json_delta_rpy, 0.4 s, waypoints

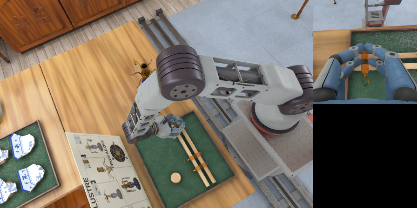R 554 -187 57, -76 4 -65, 5 100 0, 0, tips 18 -8 146, 18 5 146, -18 14 147, -18 -15 147. Base. Camera 755 135 1037, -15 -42 -89, -87 48 -8

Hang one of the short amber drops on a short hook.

{"arm": {"position": {"x": -0.3, "y": 0.6, "z": 12.3}, "rotation": {"roll": 0.0, "pitch": 0.1, "yaw": 0.0}, "thumb": {"thumb_x": 0.0, "thumb_y": 2.1, "thumb_z": -1.1}, "index": {"index_x": 0.0, "index_y": -3.6, "index_z": -1.7}, "middle": {"middle_x": 0.0, "middle_y": -7.7, "middle_z": -2.7}, "ring": {"ring_x": 0.0, "ring_y": 7.2, "ring_z": -2.7}}, "base": {"forward": -0.1, "left": -0.1, "turn_left": 0.0}}
